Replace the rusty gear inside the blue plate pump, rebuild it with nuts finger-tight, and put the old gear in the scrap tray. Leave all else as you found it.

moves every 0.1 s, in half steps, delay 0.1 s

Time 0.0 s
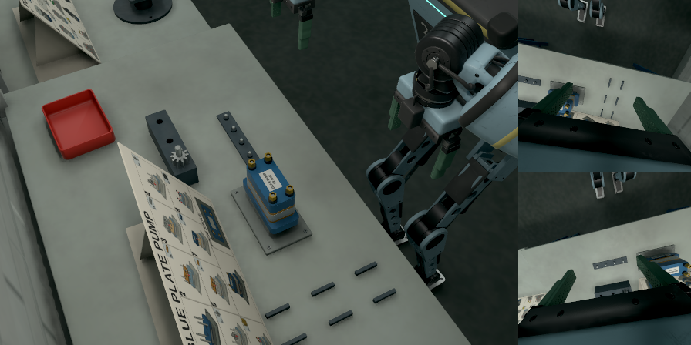C552 R510676484500600500544500410110e501655553 L560673400500600500544500410110e619647359

hold
B504503500
B515509500
B528517500
B538524500
B544528500
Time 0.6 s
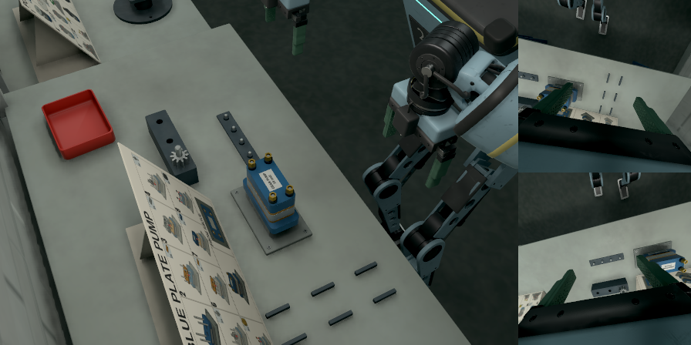C552 R506676477500600499544500410110e497655547 L555673392500600500543500410110e615646353

B545528500
B539525500
B529518500
B516510500
hold
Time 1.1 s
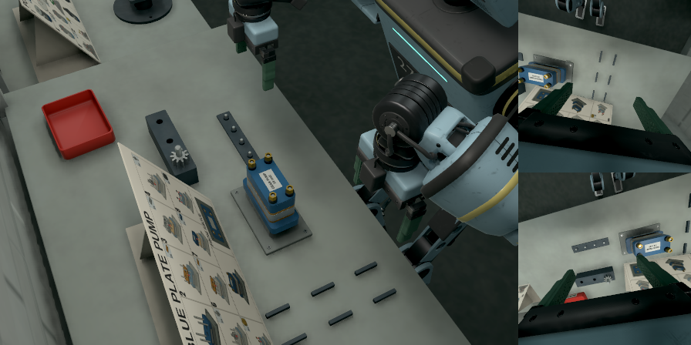C552 R491677454500600500544500410110e482655523 L541674369501600501544500410110e601647329

hold
hold
hold
hold
hold
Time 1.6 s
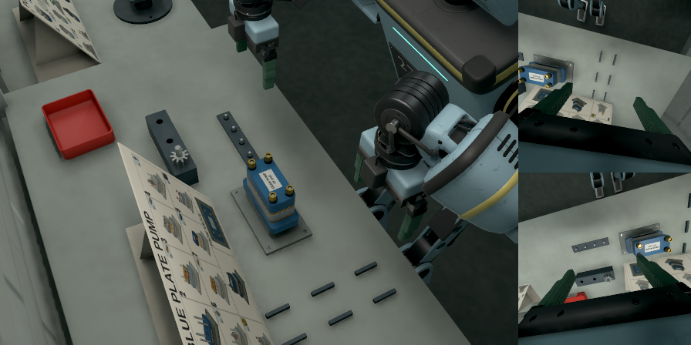C552 R492676455500600500544500410110e483655524 L542673371500600500544500410110e601647330

hold
hold
R502508490500516500460e503484503 L497510488500512500468e509498501
R507518480500536500460e507460506 L494520474500530500500e516498497
R507522475500564500460e513436510 L488536455500554500500e520516491
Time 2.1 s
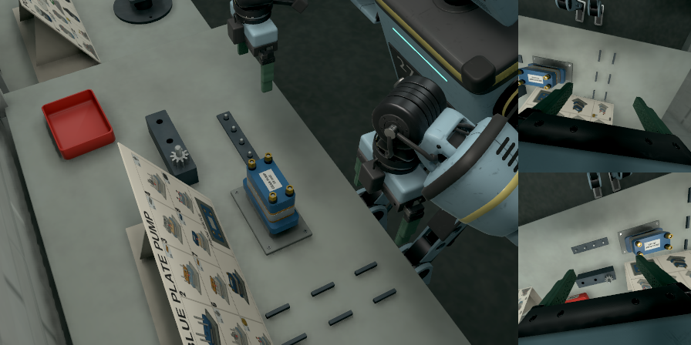C552 R493678453500600500531500405093e483651524 L541676368500600500534500406095e603646329

R507522475500586500460e516432508 L483550440500572500500
R505520476500596500460e511458495 L479560429500582500500
R505522476500598500460e505484485 L479564429500586500500
R504524474498600501472e503490486 L481560439500590500500
R506524474498600501500e503490481 L485552454498590501500
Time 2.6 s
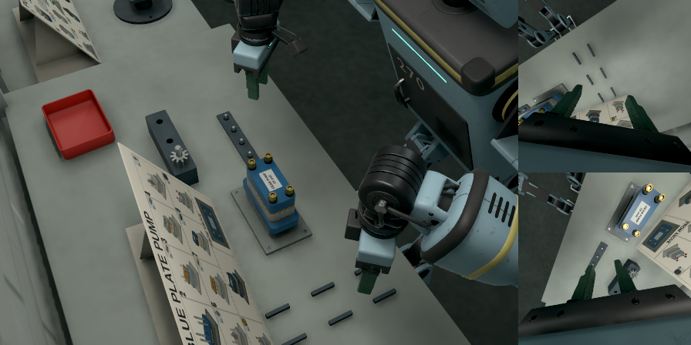C552 R494685446500600500446500416022e486641522 L536691351501600501459501409078e606656327

R507522475500600500500e504488479 L493540473499588503500
R508522477500602500500 L496528486500582500500
R509522475498604501500 L498516494500564500500
R508524473498602501500 L499510498498542501500
R508524473500602500500 L500506500498520501500
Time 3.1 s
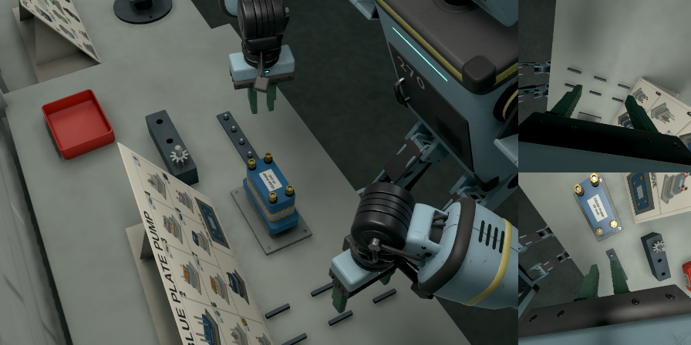C552 R496691439500600500400500497022e487639516 L534698347500600500412500453078e607660326

R506524474500602500500 L500502500500506500500
R505526476500602500500
R505526476500604500500
R506526478500602500500
R506526478498602501500
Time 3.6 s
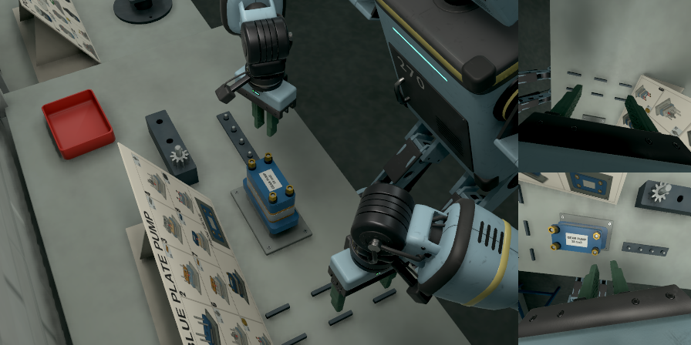C552 R498698433500600501441500581022e488638509 L534699347501600500410500456078e607660326

R505530481498602501500
R504532483500602500500
R503530486500602500500e509490479
R502528490500598500500e509486485
R500520496500574500500
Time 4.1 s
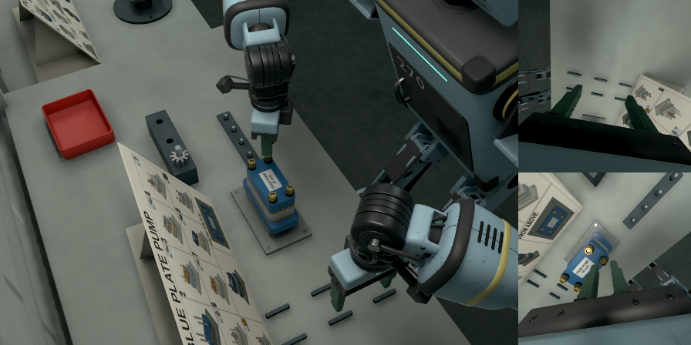C552 R499706428500600500532500595022e490636503 L534699347501600500410500456078e607660326

R500514500500550500500
R500508500500526500500
R500502500500510500500
hold
hold
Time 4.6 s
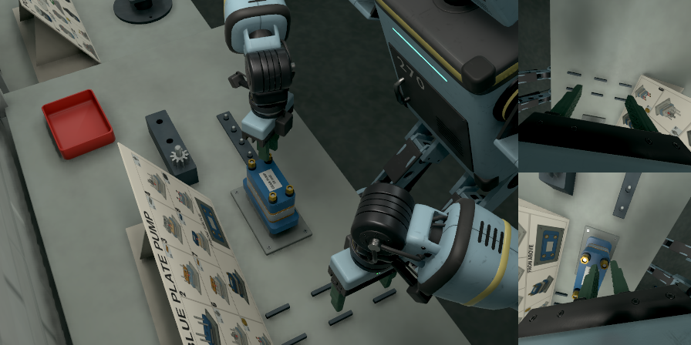C552 R499708428500600500554500584022e490635503 L534699347500600500410500456078e607660326

R500504500
R501508502
R501514502
R500516500
R500512500
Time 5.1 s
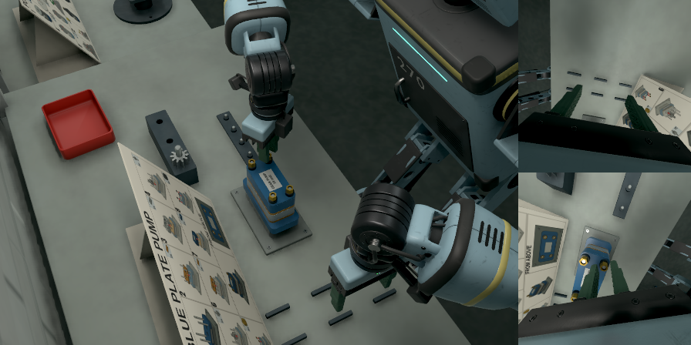C552 R499711428500600500554500584022e490637503 L534699347500600500410500456078e607660326

R500506500
hold
hold
R500500500500500500478
hold
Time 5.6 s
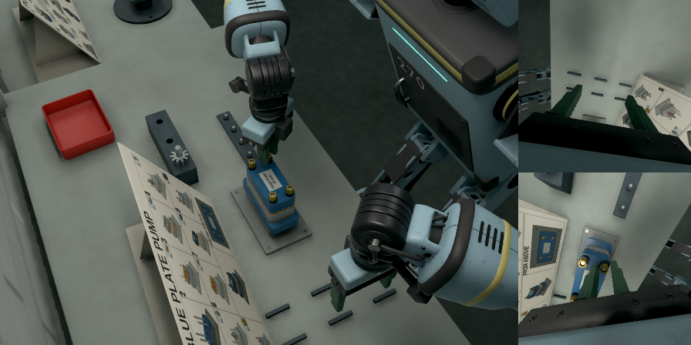C552 R499712428500600500554500584014e490637502 L534699347500600500410500456078e607660326

hold
hold
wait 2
R501500502500454500500
R501500502500406500500
R501500502500388500500
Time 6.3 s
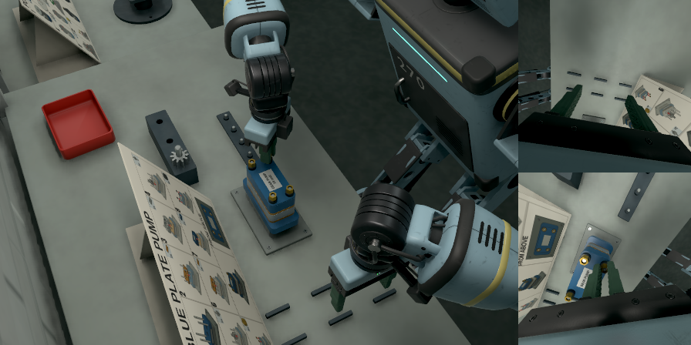C552 R499712428500600500522500597012e489639503 L534699347500600500410500456078e607660326

R501500502500388500500
R501500502500386500500e496514500
R501500502500388500500
R501500502500386500500
R501500502500388500500
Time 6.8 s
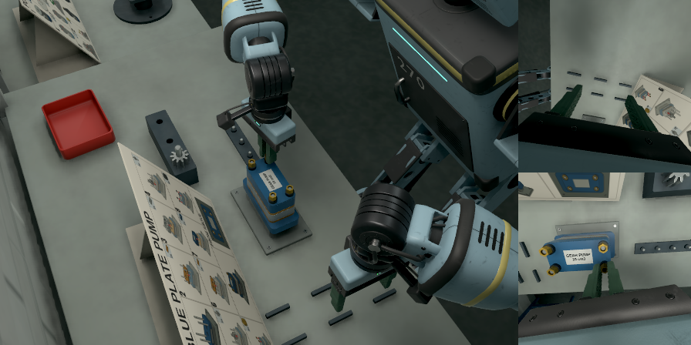C552 R499712428500600500426500567012e487644504 L534699347500600500410500456078e607660326

R501500502500388500500
R502500504500388500500
R502500504500386500500e497512499
R501500502500386500500
R499500503501388502500
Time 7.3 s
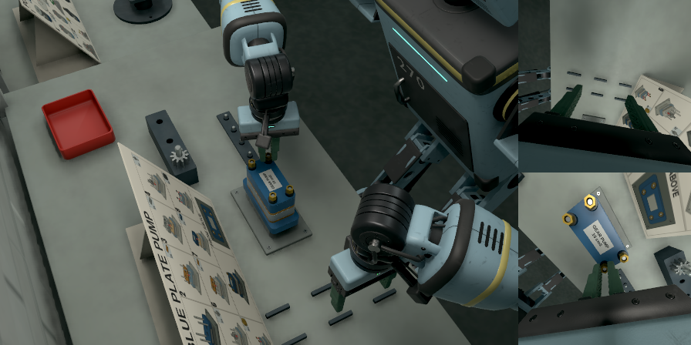C552 R499712428500600499405500468012e486649504 L534699347500600500410500456078e607660326

R500500504501388502500
R499500503502388499500e498508501
R499500503502386499500
R499500503500386500500
R499500503500386500500
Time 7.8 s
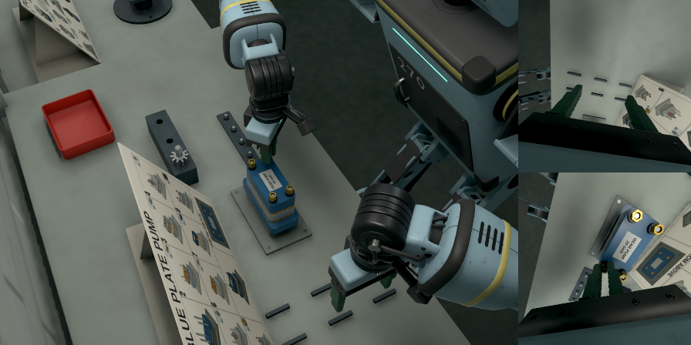C552 R499711428500600500482500402012e485652504 L535699347500600500410500456078e607660326

R499500503501386502500e498510501
R498500501501390502500
R500500500500390500500
R500500500500390500500e499508498
R500500500500402500500
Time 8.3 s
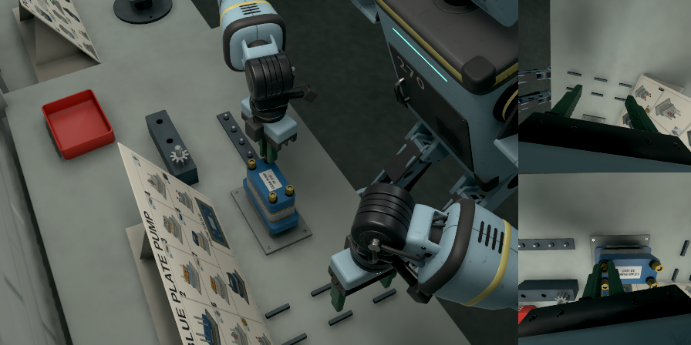C552 R499711428500600500577500436012e485655504 L534699347500600500410500456078e607660326

R500500500500420500514
R500500500500454500513
R500500500500484500500
hold
hold
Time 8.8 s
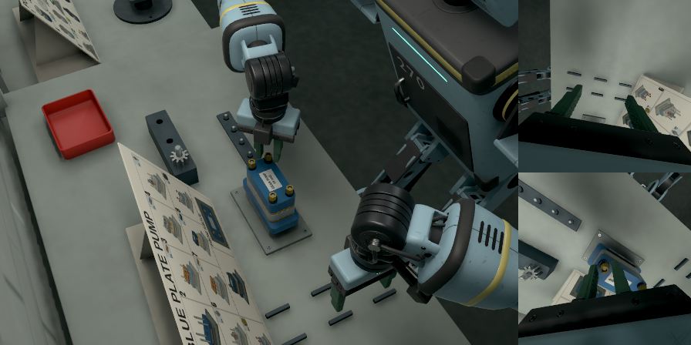C552 R499711428500600500595500470025e484656504 L534699347500600500410500456078e607660326

hold
R500500500500548500500e502488499
R500500500500594500500
R500500500500612500500
R500500500500614500500
R500500500500612500500
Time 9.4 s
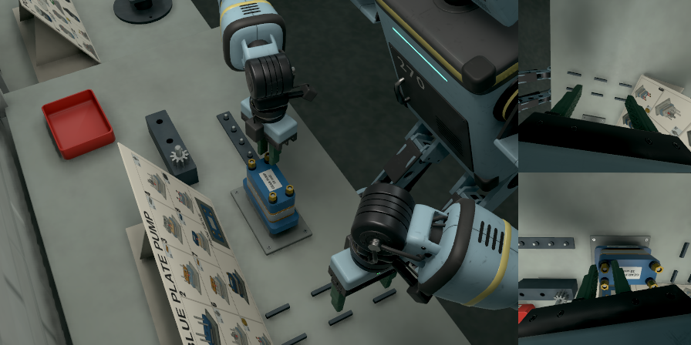C552 R499711428500600500547500412025e485654504 L534699347500600500410500456078e607660326

R500500500500612500500e502488499
R500500500500614500500
R500498500500616500500
R500500500500616500500e503486501
R500502500500618500500
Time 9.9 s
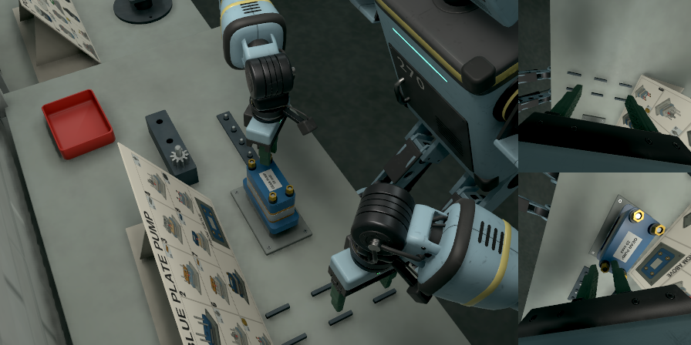C552 R499711428500600500443500418025e485651504 L534698347500600500410500456078e607660326

R500500500500618500500
R500500500500620500500e503480503
R500500500500620500500
R500500500500620500500
R500498500500616500500
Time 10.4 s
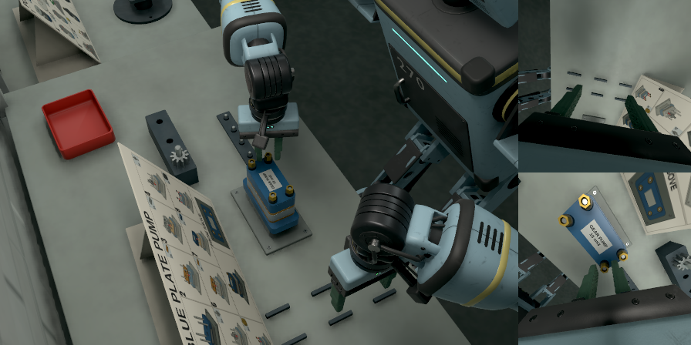C552 R499712428500600500400500505025e486648504 L535699347500600500410500456078e607660326

R500500500500618500500
R500500500500618500500e506478498
R500500500500618500500
R500500500501616502500
R500502500500618500500
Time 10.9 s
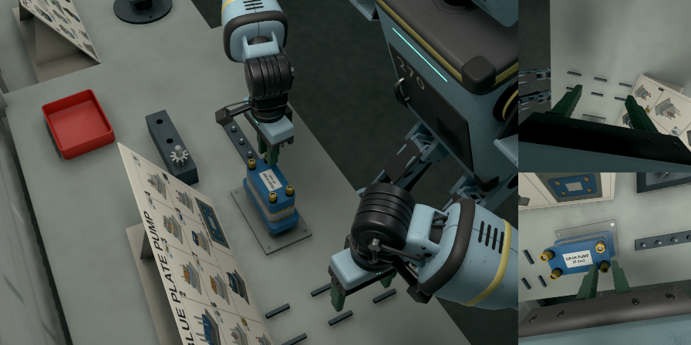C552 R499712429500600500471500596025e488642503 L535699347500600500410500456078e607660326

R499498498500620500500e509476496
R500500500500618500500
R502500499500606500500
R500500500500590500475
R501500502500558500500
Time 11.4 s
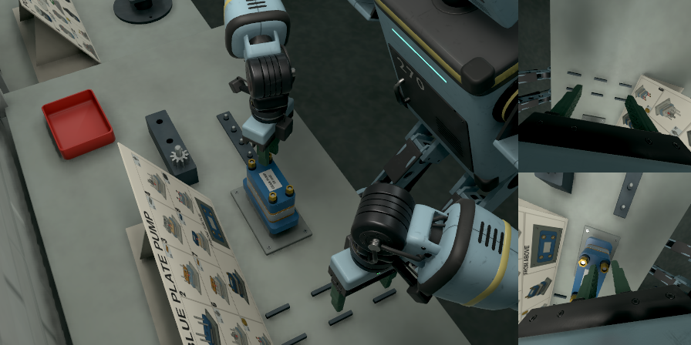C552 R499712428500600500567500574022e490637502 L535698347500600500410500456078e607660326

R500500500500522500500
hold
hold
hold
R501498502500450500500
R501498502500400500500e493516503
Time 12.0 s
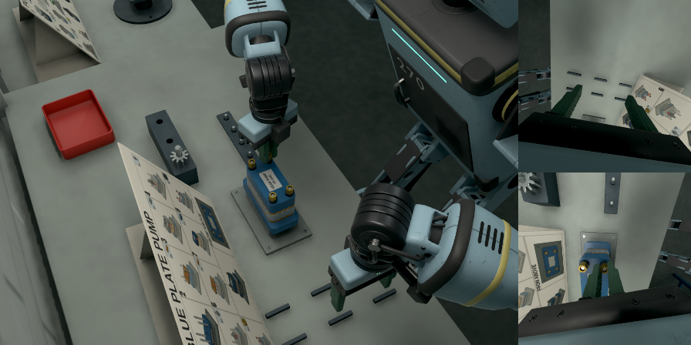C552 R499712428500600500571500571012e490637502 L534699347500600500410500456078e607660326

R501498502500382500500
R501498502500382500500
R501498502500382500500
R503498501500382500500e494516502
R501498502500382500500
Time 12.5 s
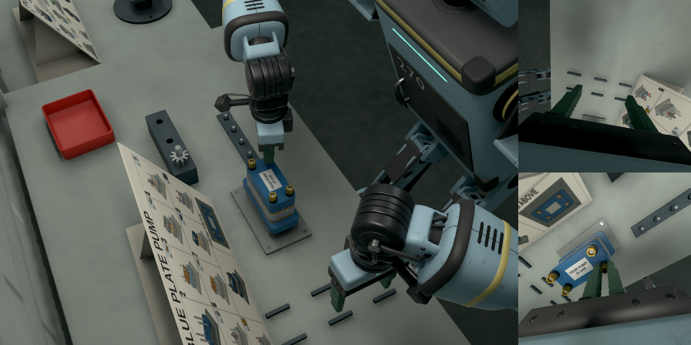C552 R499712428500600500479500598012e488642503 L534699347501600500410500456078e607660326

R501498502500382500500
R501498502500380500500
R501498502500380500500
R501498502500382500500e497512499
R501498502500382500500
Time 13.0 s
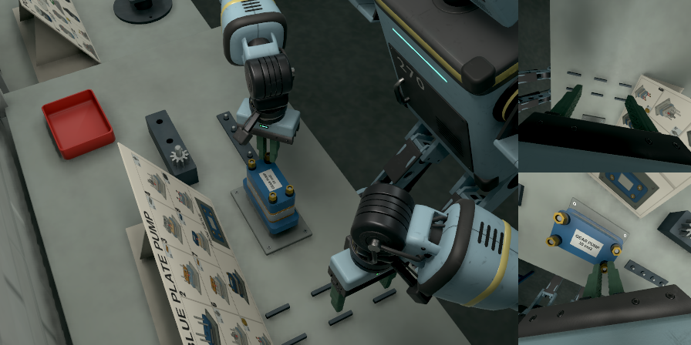C552 R499712428500600500401500513012e486648504 L534699347500600500410500456078e607660326

R501498502500382500500
R501498502500382500500
R501498502500382500500e498508501
R501498502500382500500
R501498502500380500500
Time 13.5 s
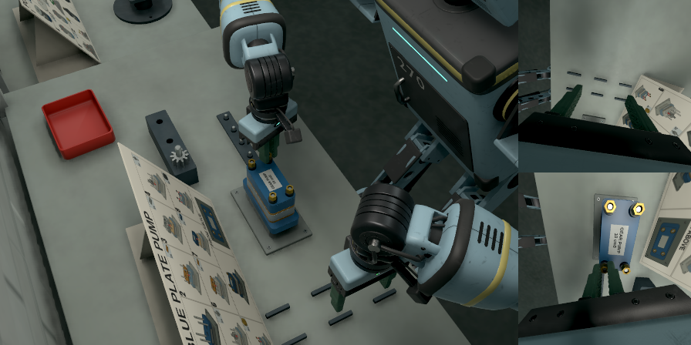C552 R499712428500600500445500416012e485651504 L534699347501600500410500456078e607660326

R501498502500382500500
R501498502500384500500
R501498502500386500500e499506498
R501498502500388500500
R501498502500390500500
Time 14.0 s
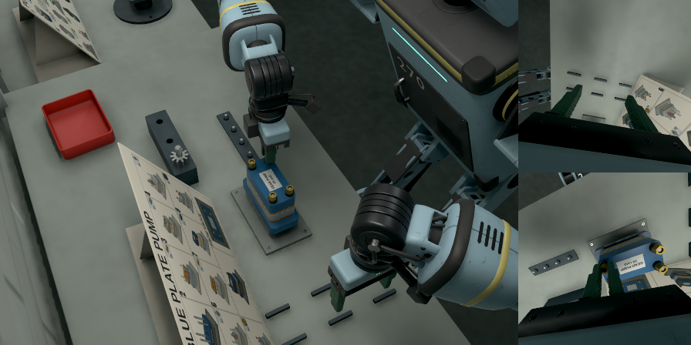C552 R499711428500600500550500413012e485655504 L534699347501600500410500456078e607660326

R501498502500398500500
R501498502500414500514e500500500
R501498502500446500513
R500498500500480500500
hold
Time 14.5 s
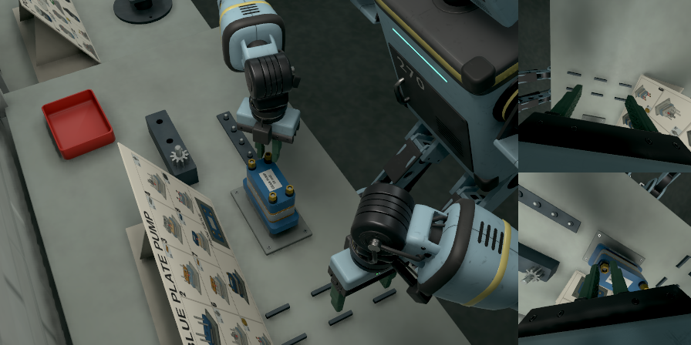C552 R499711428500600500595500469025e485656504 L535698347500600500410500456078e607660326

hold
hold
R500500500500548500500
R501500502500594500500
R500500500500610500500
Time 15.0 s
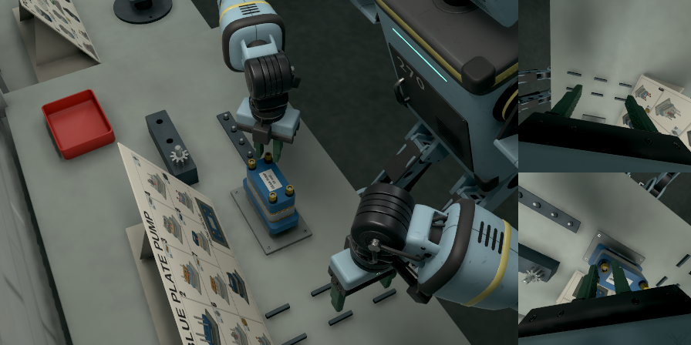C552 R499711428500600500585500447025e485655504 L534699347500600500410500456078e607660326

R500500500500612500500e502488499
R500500500500614500500
R500498500500612500500
R500500500500614500500e503488497
R500500500500616500500
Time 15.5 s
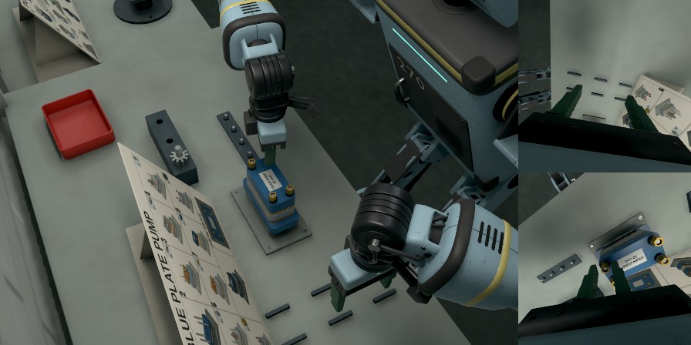C552 R499711428500600500495500400025e485652504 L535699347500600500410500456078e607660326

R500500500500618500500
R500500500500618500500e504482498
R499500498500618500500
R500500500500618500500
R500500500500620500500
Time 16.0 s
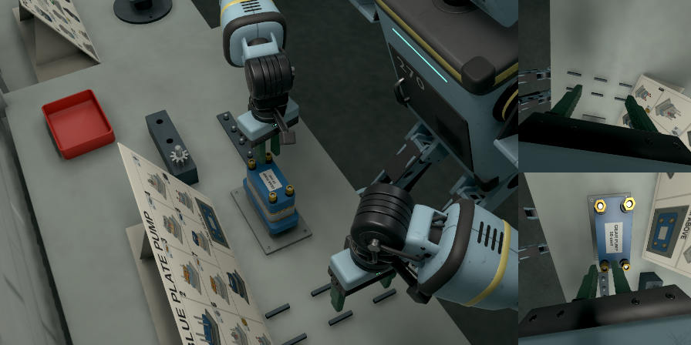C552 R499711428500600500408500460025e486649504 L535699347500600500410500456078e607660326

R500500500500620500500
R502500499500618500500e506480498
R500500500500616500500
R500498500500618500500
R500502500500616500500e505482496
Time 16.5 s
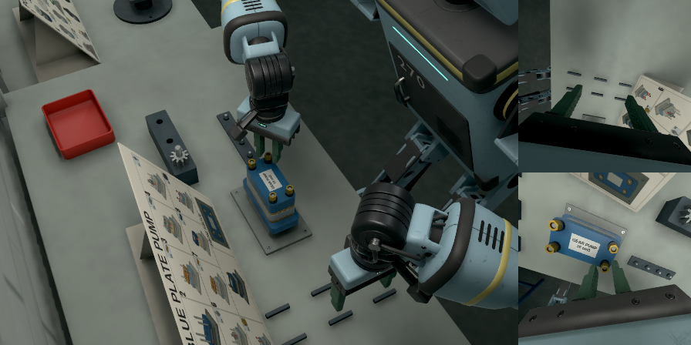C552 R499711428500600500425500566025e487645504 L535699347500600500410500456078e607659326

R500498500500618500500
R500498500500620500500
R500500500500618500500e509476496
R500500500500616500500
R501500502500606500500
